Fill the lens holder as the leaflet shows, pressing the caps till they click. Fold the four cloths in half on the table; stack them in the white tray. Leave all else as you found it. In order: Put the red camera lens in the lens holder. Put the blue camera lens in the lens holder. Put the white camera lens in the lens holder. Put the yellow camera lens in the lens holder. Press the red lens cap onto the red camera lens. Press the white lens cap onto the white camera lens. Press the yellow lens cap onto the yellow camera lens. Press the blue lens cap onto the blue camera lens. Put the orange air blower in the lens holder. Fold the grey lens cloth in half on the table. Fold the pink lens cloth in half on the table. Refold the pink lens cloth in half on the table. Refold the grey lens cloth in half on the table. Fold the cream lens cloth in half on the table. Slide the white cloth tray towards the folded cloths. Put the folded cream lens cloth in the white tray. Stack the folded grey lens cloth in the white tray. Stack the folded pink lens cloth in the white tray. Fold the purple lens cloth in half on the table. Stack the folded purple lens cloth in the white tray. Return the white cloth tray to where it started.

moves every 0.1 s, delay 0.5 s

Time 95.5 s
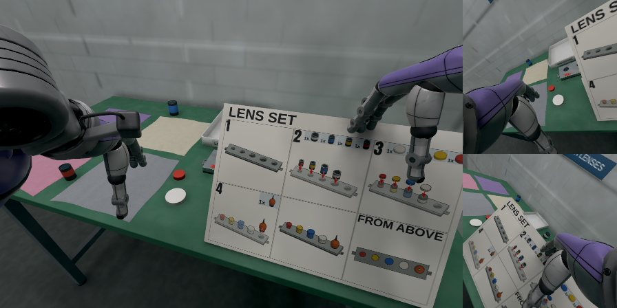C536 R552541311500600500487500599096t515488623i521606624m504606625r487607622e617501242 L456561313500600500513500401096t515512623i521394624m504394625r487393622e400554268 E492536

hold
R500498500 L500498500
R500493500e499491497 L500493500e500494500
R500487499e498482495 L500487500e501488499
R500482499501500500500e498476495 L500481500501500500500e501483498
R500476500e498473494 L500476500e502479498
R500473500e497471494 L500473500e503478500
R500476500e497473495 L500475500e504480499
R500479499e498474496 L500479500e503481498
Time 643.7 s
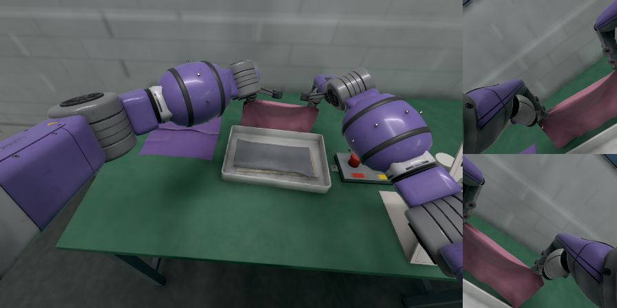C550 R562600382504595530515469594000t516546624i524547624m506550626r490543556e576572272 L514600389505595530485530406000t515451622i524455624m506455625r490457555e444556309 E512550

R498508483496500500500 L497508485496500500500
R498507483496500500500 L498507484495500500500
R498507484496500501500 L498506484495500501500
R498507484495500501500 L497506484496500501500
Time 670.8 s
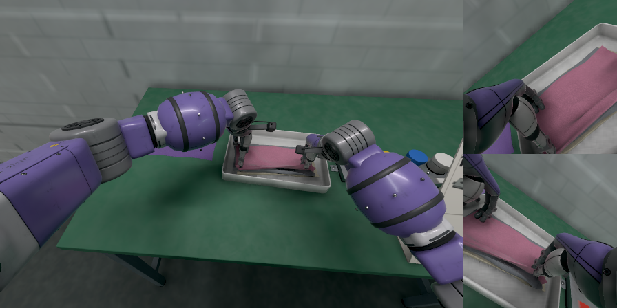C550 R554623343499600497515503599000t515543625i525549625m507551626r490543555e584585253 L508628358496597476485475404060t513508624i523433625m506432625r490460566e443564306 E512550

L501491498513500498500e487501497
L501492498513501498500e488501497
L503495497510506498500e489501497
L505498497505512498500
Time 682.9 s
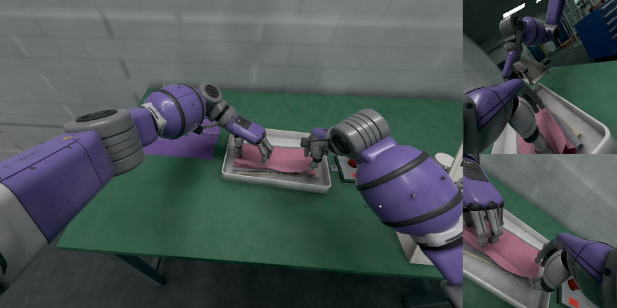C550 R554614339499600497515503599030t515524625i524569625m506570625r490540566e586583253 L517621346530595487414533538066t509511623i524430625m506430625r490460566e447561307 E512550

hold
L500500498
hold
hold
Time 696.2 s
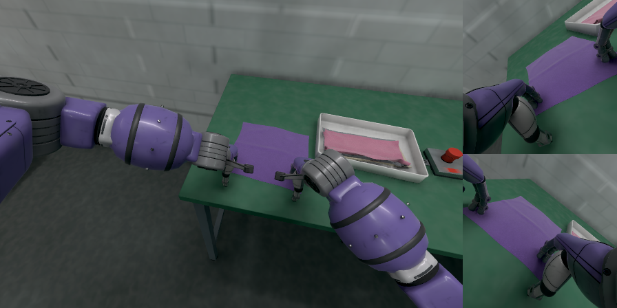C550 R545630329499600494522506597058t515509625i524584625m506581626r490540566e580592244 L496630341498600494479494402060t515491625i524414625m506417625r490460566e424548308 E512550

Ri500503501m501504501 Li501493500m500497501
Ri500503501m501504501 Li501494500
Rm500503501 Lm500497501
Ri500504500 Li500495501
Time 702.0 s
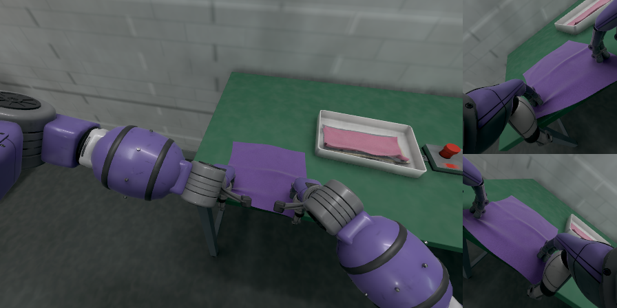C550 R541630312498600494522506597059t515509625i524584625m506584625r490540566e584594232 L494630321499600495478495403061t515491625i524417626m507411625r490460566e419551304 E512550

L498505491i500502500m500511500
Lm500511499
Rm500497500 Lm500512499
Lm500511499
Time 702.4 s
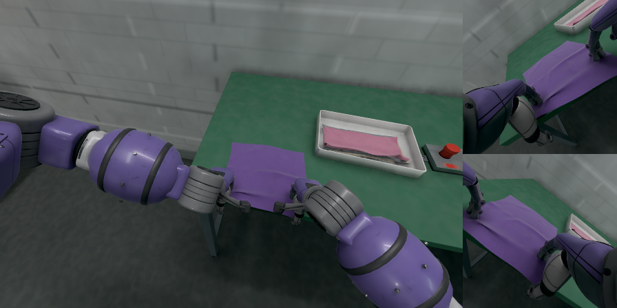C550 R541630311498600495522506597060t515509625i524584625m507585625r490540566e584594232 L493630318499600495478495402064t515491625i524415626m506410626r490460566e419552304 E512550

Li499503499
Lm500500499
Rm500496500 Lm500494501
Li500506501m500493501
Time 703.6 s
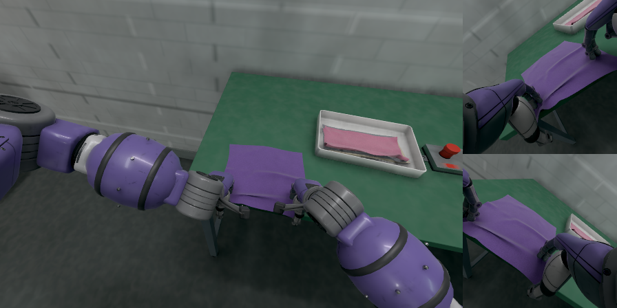C550 R541630310498600494522506597062t515508625i524586625m506585625r490540566e584594232 L493630316499600494478494403061t515491625i524415626m506416625r490460566e418552304 E512550

R499505494516500496500 L501505498516500496500
R499506494516500496500 L501505498516500496500i500499500
R499507495516500497500 L501506498516500497500e507517495
R499508497515500497500 L500507499515500497500e508515496
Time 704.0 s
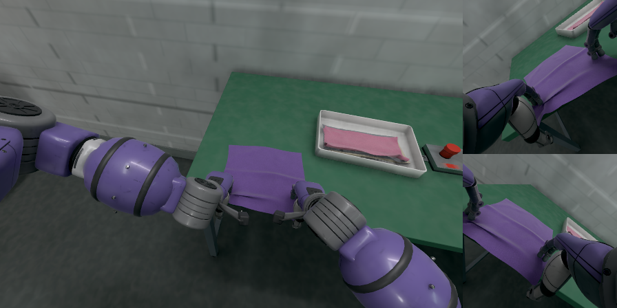C550 R541629309501600507522493597064t515507625i524586625m506586625r490540566e585594225 L493629316501600507479507403065t515493625i523416626m506411625r490460566e418554303 E512550

R500508498514500497500 L500507500514500497500
R500508498513500497500 L499507500513500497500
R499505498509500498500 L500505500509500498500
hold
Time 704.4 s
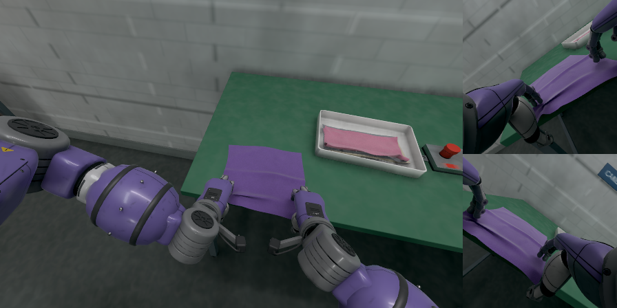C550 R541631307507595530521469593065t515507625i524586625m507587625r490540566e585595214 L494631316506595530480531407065t515493625i524414625m507413625r490460566e420562300 E512550

R500501500501500500500 L500501500501500500500
hold
L500500500
R501500500
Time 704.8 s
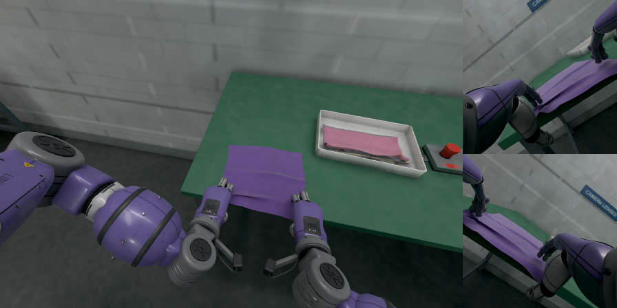C550 R541633307510588547519452586065t515507625i524586625m507587625r490540566e583596208 L494633316510588547481548414065t515493625i523413626m507413625r490460566e422568298 E512550

R501500503 L501500504
R500501508e501500507 L501500509
R500501510501500500500e500500509 L502500512
R501501510 L502500512
R501502509 L502500512
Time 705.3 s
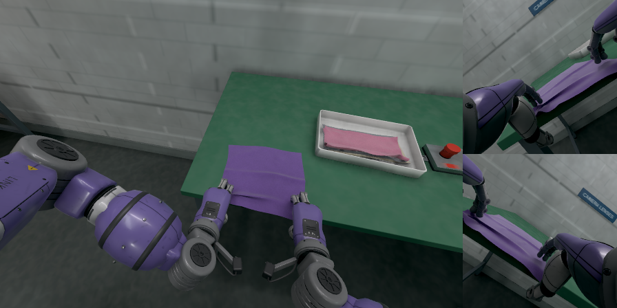C550 R541633307510587547519452585065t515507625i524586625m507587625r490540566e582596207 L494633316510587547481549415065t515493625i523413626m507413625r490460566e423568298 E512550

R501501509 L502500511
R501499507499500500500 L502498509499500500500
R501496505497500500500 L501496504497500500500
R501493503496500501500 L500495501496500501500e499492505
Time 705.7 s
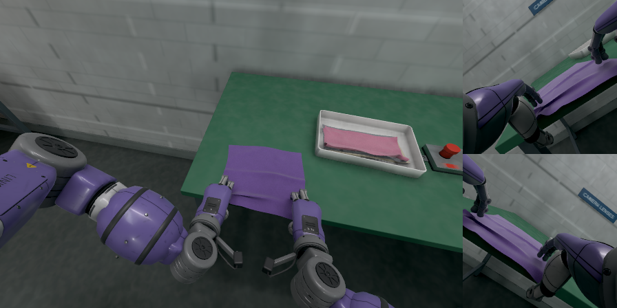C550 R541634310510587548519451585065t515507625i524586625m507587625r490540566e582596211 L495633320510587547481548415065t515493625i523413626m507413625r490460566e423567299 E512550

R501493502496500501500 L500494501497500501500
R501494502496500501500 L501494501497500501500
R501494502496500501500 L501494501496500501500
R500493502496500501500 L501493502496500501500
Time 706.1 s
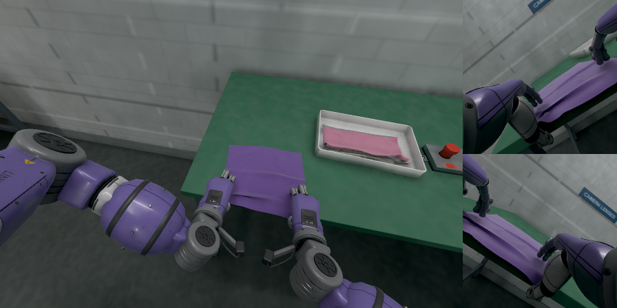C550 R541634314510588547519452586065t515507625i524586625m507587625r490540566e582597213 L495633324510588546481547414065t515493625i523413626m507413625r490460566e422565299 E512550

R500493501496500501500 L501493502496500501500
R500494501496500501500 L500493502496500501500
R500494501496500501500 L500494501497500501500
R499495501 L500496500498500500500
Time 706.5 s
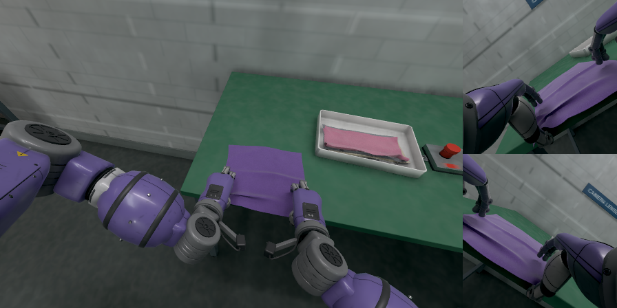C550 R542631314509590542520457588065t515507625i524586625m507587625r490540566e583596216 L495630324509591542481543412065t515493625i523413626m507413625r490460566e422562301 E512550

hold
hold
hold
hold
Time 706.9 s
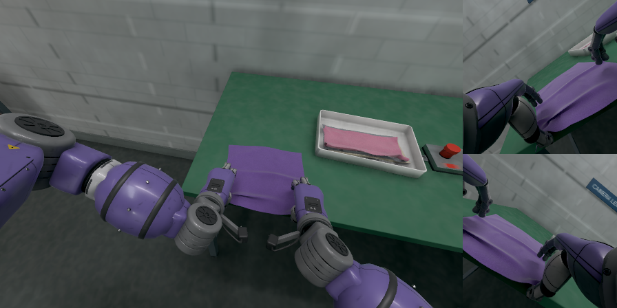C550 R542628315508593536520463591065t515507625i524586625m507587625r490540566e584595219 L495627325507593536480537409065t515493625i523413626m507413625r490460566e421559302 E512550

R500499500t500503500i500494500m500495500 Lt500496500i500504500m500505500
R500499499 L500500499499500500500
R500500498498500500500t500503500i500494500m500495500 L499501498497500501500t500496500i500504500m500505500
R500501497495500501500t500503500i500495500m500495500 L499502498496500501500t500496500i500505500m500505500
R500501498494500501500t500503500i500495500m500495500 L500502498495500501500t500496500i500505500m500505500
R499501498494500501500t500503500i500495500m500495500 L500502498495500501500t500496500i500505500m500505500
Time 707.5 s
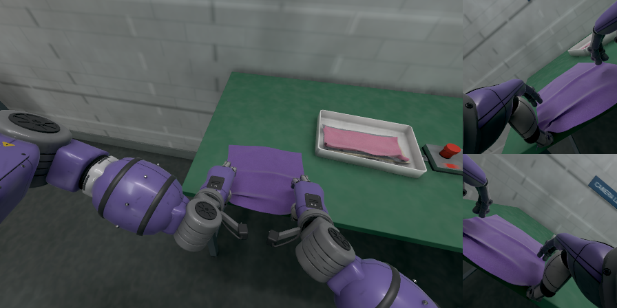C550 R541627315507593535520464591064t515507625i524586625m506586625r490540566e584595219 L496627325507593535480536409064t515493625i523414626m507414625r490460566e420559302 E512550

R499502498495500501500t500504500i500495500m500495500 L500502498494500501500t500496500i500505500m500505500e501493503
R499502498495500501500t500504500i500495500m500495500 L499502499494500501500t500496500i500505500m500505500
R500502498494500501500t500504500i500496500m500495500 L499502499494500501500t500496500i500505500m500505500
R500502498494500501500t500505500i500496500m500495500 L500502499494500501500t500496500i500505500m500505500
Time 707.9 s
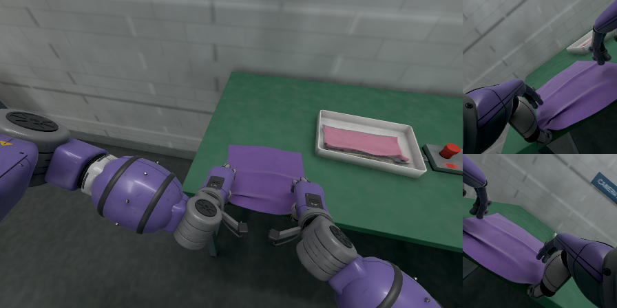C550 R541627314506595530521469593052t515511625i524578625m506579625r490540566e584595220 L495627324506595530480531407052t515488625i523420626m507421625r490460566e420558302 E512550

R500502498495500501500t500505500i500496500m500495500 L500501499495500502500t500495500i500505500m500505500
R499502497495500501500t500505500i500496500m500495500 L500502498495500502500t500495500i500506500m500505500
R499501498496500501500t500506500i500496500m500495500 Lt500495500i500506500m500505500
Rt500506500i500496500m500495500 L499500500499500500500t500495500i500506500m500505500
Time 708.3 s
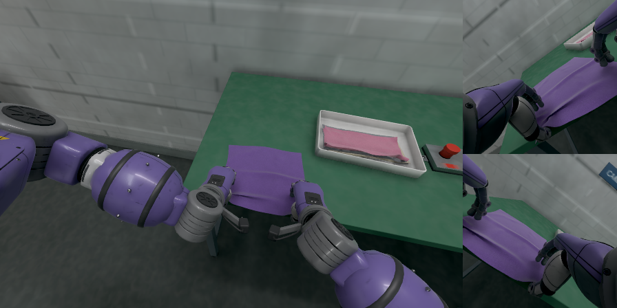C550 R541628313505597522521478595042t515515625i524572625m506573625r490540566e584595222 L495629323505598522479522405041t515483625i523426626m507427625r490460566e420556303 E512550

Rt500506500i500496500m500495500 L499500500t500495500i500506500m500505500
Rt500506500i500496500m500495500 Lt500494500i500506500m500505500
Rt500506500i500496500m500495500 Lt500494500i500506500m500505500
Rt499506500i500496500m500495500 Lt499494500i500506500m500505500
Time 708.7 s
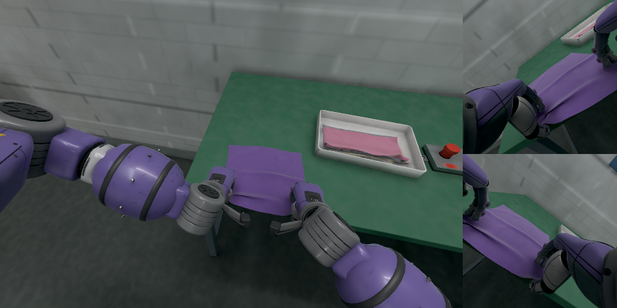C550 R541629311503599515521484596031t515521625i524567625m506567625r490540566e584595224 L495629322503599515479516403030t515478625i523433626m507433625r490460566e420555303 E512550

Rt499506500i500496500m500494500 Lt499494500i500506500m500505500
Rt500506500i500495500m500494500 Lt500494500i500506500m500506500
Rt500506499i500495500m500494499 Lt500494500i500506500m500506500
Rt500506499i500495500m500494499 Lt500494500i500507499m500506500
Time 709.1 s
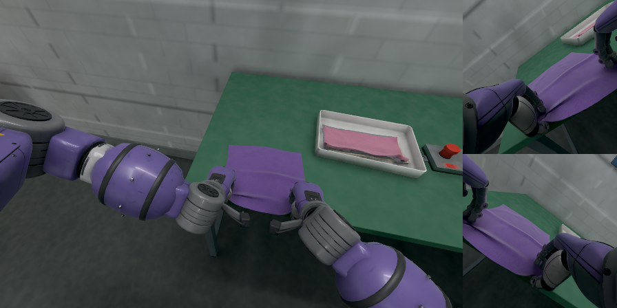C550 R541629311503599515521485597018t516528625i524562625m506560626r490540566e584595224 L495629322503599515479515403016t516471625i523440626m507439625r490460566e420555303 E512550

Rt500506500i500495500m500495500 Lt500494499i500506498m500506499
Ri500495500m500496500 Lt500493500m500506500
Rt500505500i500495500m500496500 Lt500492499
Rt500507499i500495499 Lt501489496i498504498m499505497
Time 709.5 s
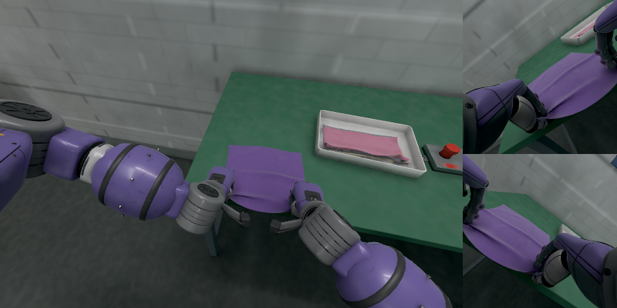C550 R541629311503599515521485597005t515535625i524557625m506553625r490540566e584595224 L495629322503599515479515403003t515464625i524447626m507446626r490460566e420555303 E512550

Rt500508499i500495499 Lt503471487i495513495m498515491r500500498
Rt501511496i498495498m499494497 Lt506457475i492521490m497522485r500500497
Rt503528487i496488494m498485491r500500497 Lt508455472i492523488m497523485
Rt505542475i493480490m496477485 Lr500500497
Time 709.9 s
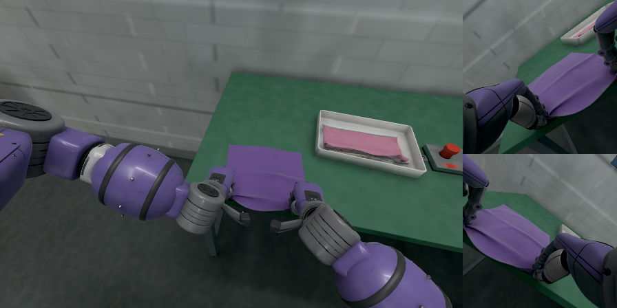C550 R541629311503599515521485597000t515539625i524551626m507550626r490540566e584595224 L495629322503599515479516403000t515462626i525451625m507449627r490460566e420555303 E512550

Rt506546471i492479489m496476484r500500497 Lt508458473r500500497
Rr500500497 Lm497524484
Rr500500497 Lr500499497
Rm496477484r500500497
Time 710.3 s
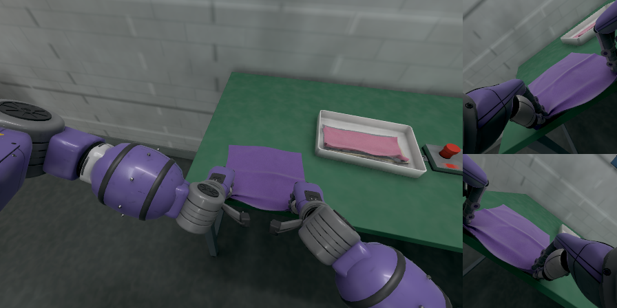C550 R541629311503599515521485597000t515540625i524548625m506550626r490540566e584595224 L495629322503599515479515403000t514457624i524453625m506450626r490460563e420555303 E512550

Rr500500497 Lr500499497
Lm497524483r500499497
Rr500501497
Lr500499499 B496500500
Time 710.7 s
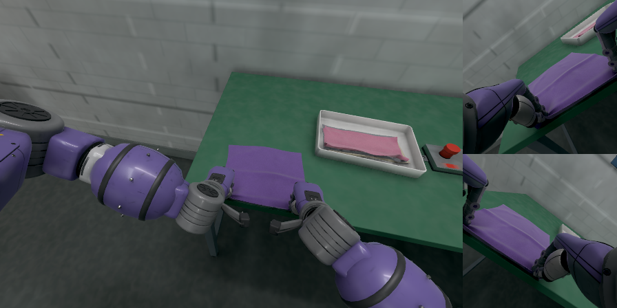C550 R541629311503599515521485597000t516542625i524547625m507549626r490540561e584595224 L495629322503599515479515403000t514455624i524452625m506450627r490459560e420555303 E512550

Lr500499499 B484500500
Rr500501499 B469499501
B460499501
Rr500501499 B461499501
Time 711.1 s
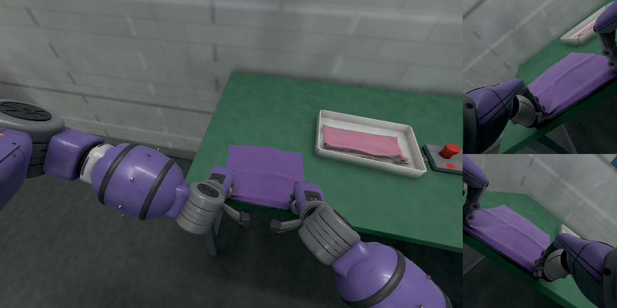C550 R541629311503599515521485596000t516542625i524547625m507549626r490540558e584595224 L495629322503599515479515403000t514455624i524452625m506450627r490458556e420555303 E512550

Rr499501499 B474499500
R501502504
hold
hold
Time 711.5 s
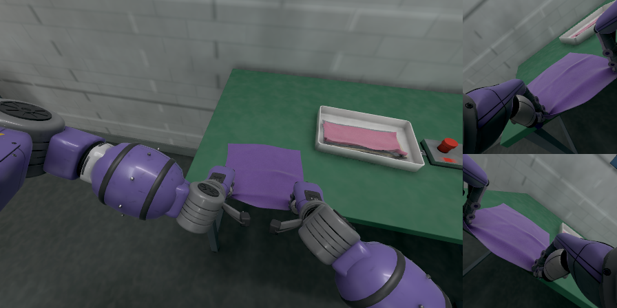C550 R541629311503599515521485597000t516542625i524547625m507549626r490542556e584595224 L495629322503599515479515403000t515455624i524452625m506451627r490457556e420555303 E512550

hold
hold
hold
Lt506459473m497522484
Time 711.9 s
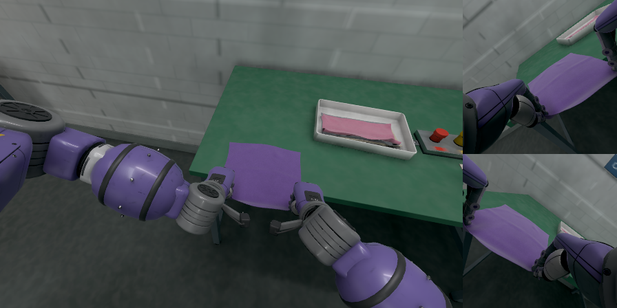C550 R541629311503599515521485596000t516542625i524547625m507549626r489543555e584595224 L495629322503599515479515403000t515455624i525452625m506452626r490457556e420555303 E512550

hold
hold
hold
R500491500 L499491499
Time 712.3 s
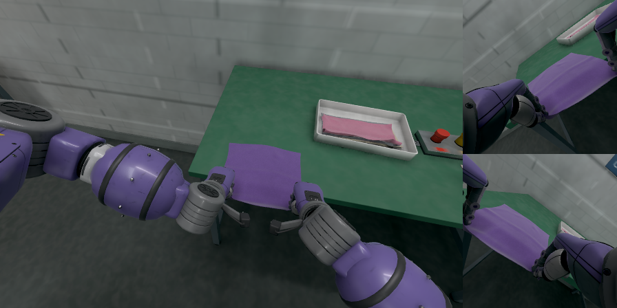C550 R541629312503599515521485596000t516542625i524547625m507549626r489543555e584595224 L495629322503599515479515403000t515455624i525452625m506452626r490457556e420555304 E512550

R501482500 L498482499499500500500
R501477500499500500500 L497477498
R501478499 L497477498499500500500
R500479499i492479489 L497479498498500500500e495486502
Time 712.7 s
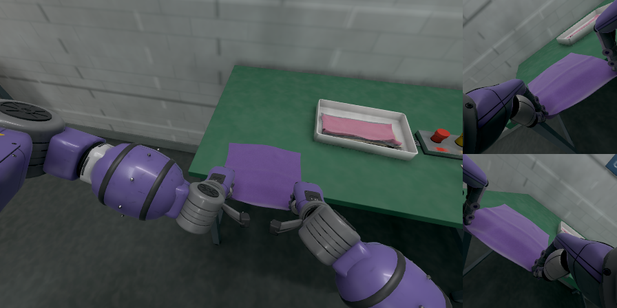C550 R541629311503599515521485596000t516542625i524547625m507549626r489543555e584595224 L495629322503599515479515403000t516455624i525452625m506452626r490457556e420555303 E512550

R501479500498500501500 L499480498e497485503
R501479500 L499480498499500501500
R500478499498500500500 L499479498498500501500
R499480498 L499480498
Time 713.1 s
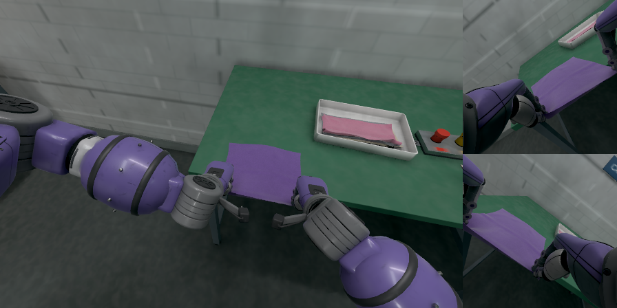C550 R541620311503599514521486597000t516542625i524548625m507549626r489543555e585594227 L494620321503599514479514403000t516455624i525452625m506452626r490457556e417551303 E512550

R499481498499500500500 L500481498498500500500
R500488498 L500488499
R500496499499500500500
hold
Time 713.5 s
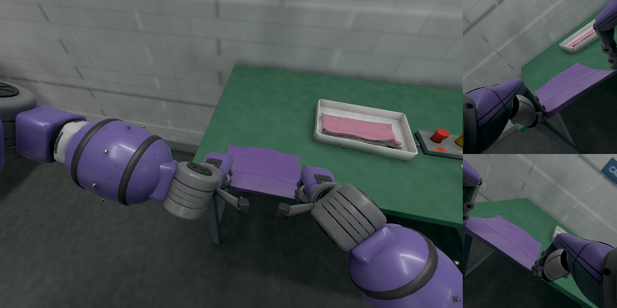C550 R541611311502599512521488597000t516542625i524547625m507548626r489543555e585593231 L493612320503599512479512403000t516455624i525452625m506452626r490457556e415545304 E512550

R500500500
hold
hold
hold
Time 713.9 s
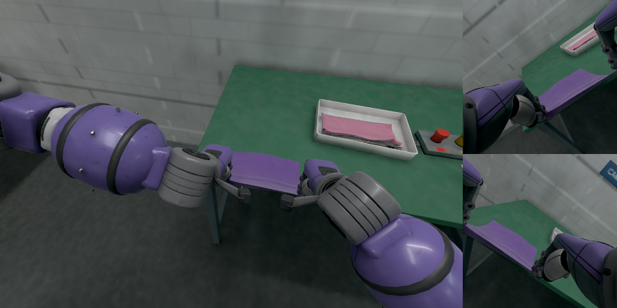C550 R541606310502599511522489597000t515542625i524547625m507548626r489543555e584593234 L493606320503599510479510403000t516455624i525452625m506452626r490457556e414542304 E512550

hold
hold
hold
hold
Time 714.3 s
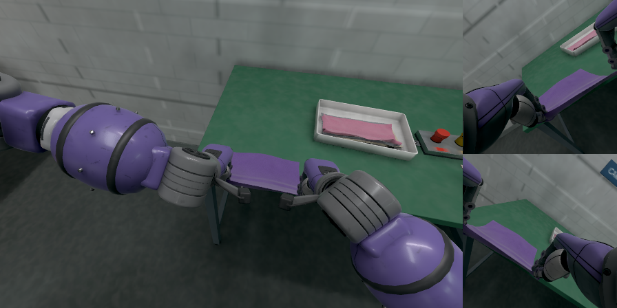C550 R541606310502599510522489597000t515542625i524547625m507548626r489543555e584593234 L493606320503599510479510403000t516455624i525452625m506452626r490457556e414542305 E512550

hold
hold
hold
hold
hold
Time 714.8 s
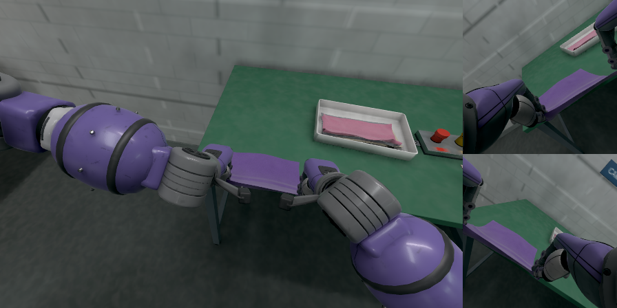C550 R541606310502599510522489597000t516542625i524547625m507548626r489543555e584593234 L493606320503599510479510403000t516455624i525452625m506452626r490457556e414542305 E512550

hold
hold
hold
hold
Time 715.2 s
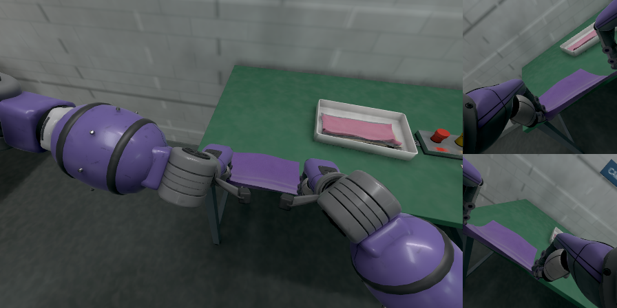C550 R541606310502599510522489597000t516542625i524547625m507548626r489543555e584593234 L493606320503599510479510403000t516455624i525452625m506452626r490457556e414542305 E512550

hold
hold
hold
hold
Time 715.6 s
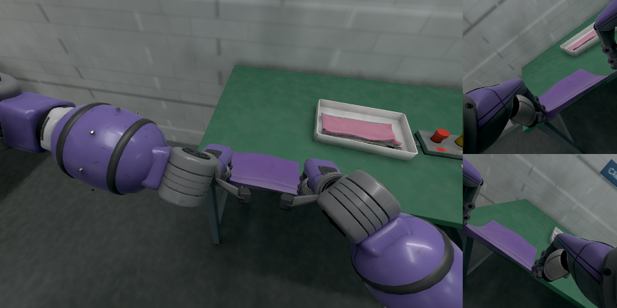C550 R541606310502599510522489597000t516542625i524547625m507548626r489543555e584593234 L493606320503599510479510403000t516455624i525451625m506452626r490457556e414542305 E512550

hold
hold
hold
hold
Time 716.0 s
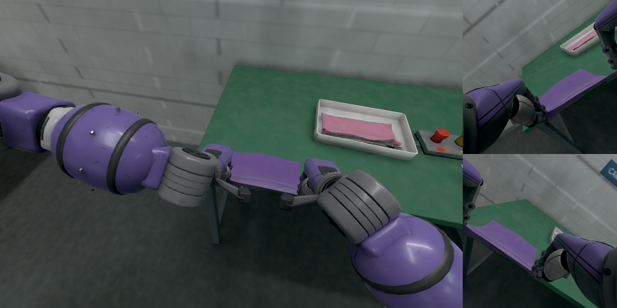C550 R541606310502599510522489597000t516542625i524547625m507548626r489543555e584593234 L493606320503599510479510403000t516455624i525451625m506452626r490457556e414542305 E512550

hold
hold
hold
hold
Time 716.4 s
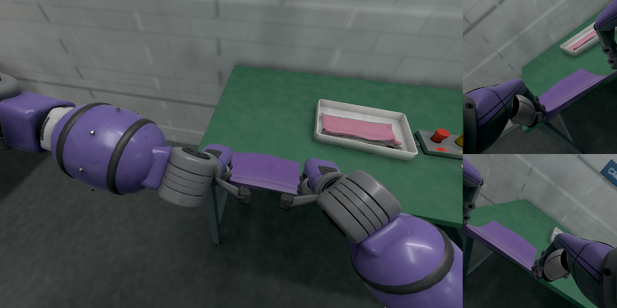C550 R541606310502599510522489597000t516542625i524547625m507548626r489543555e584593234 L493606320503599510479510403000t516455624i525451625m506452626r490457556e414542305 E512550

hold
hold
hold
hold
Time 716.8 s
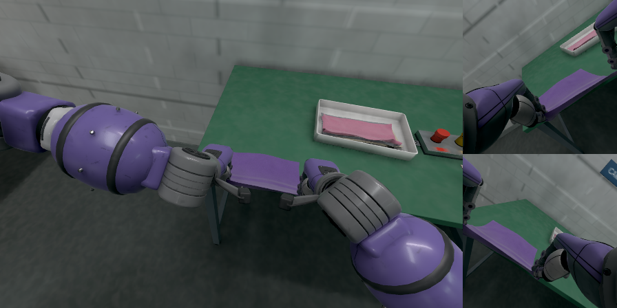C550 R541606310502599510522489597000t516542625i524547625m507548626r489543555e584593234 L493606320503599510479510403000t516455624i525451625m506452626r490457556e414542304 E512550

hold
hold
hold
hold
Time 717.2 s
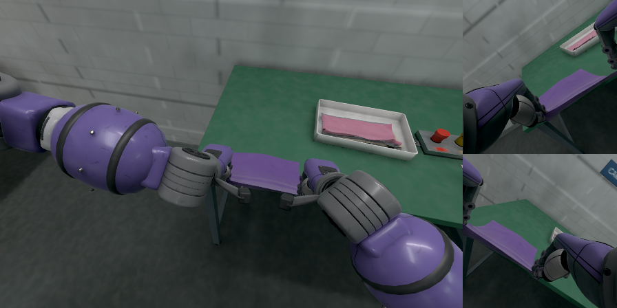C550 R541606310502599510522489597000t516542625i524547625m507548626r489543555e584593234 L493606320503599510479510403000t516455624i525451625m506452626r490457556e414542304 E512550

hold
hold
hold
hold
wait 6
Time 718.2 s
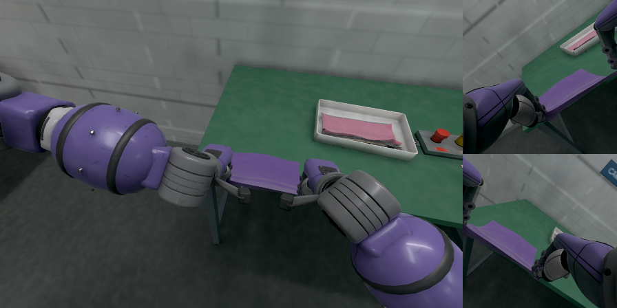C550 R541606310502599510522489597000t516542625i524547625m507548626r489543555e584593234 L493606320503599510479510403000t516455624i525451625m506452626r490457556e414542304 E512550

hold
hold
hold
hold
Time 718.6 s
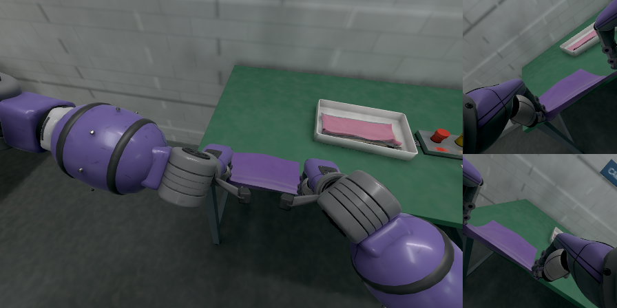C550 R541606310502599510522489597000t516542625i524547625m507548626r489543555e584593234 L493606320503599510479510403000t516455624i525451625m506452626r490457556e414542305 E512550

hold
hold
hold
hold
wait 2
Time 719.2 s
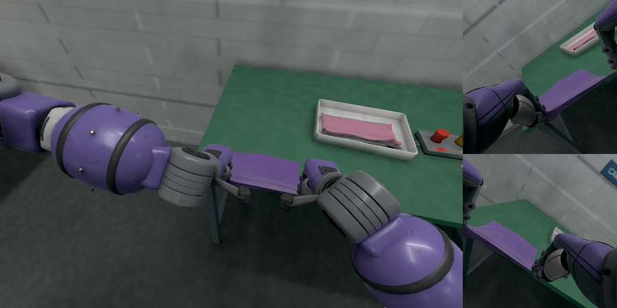C550 R541606310502599510522489597000t516542625i524547625m507548626r489543555e584593234 L493606320503599510479510403000t516455624i525451625m506452626r490457556e414542305 E512550

hold
hold
hold
hold
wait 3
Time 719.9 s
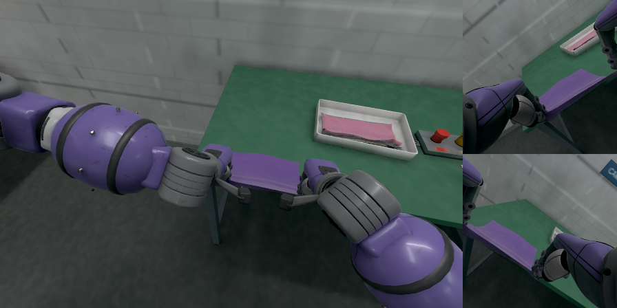C550 R541606310502599510522489597000t516542625i524547625m507548626r489543555e584593234 L493606320503599510479510403000t516455624i525451625m506452626r490457556e414542305 E512550

hold
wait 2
Lm497521485
hold
hold
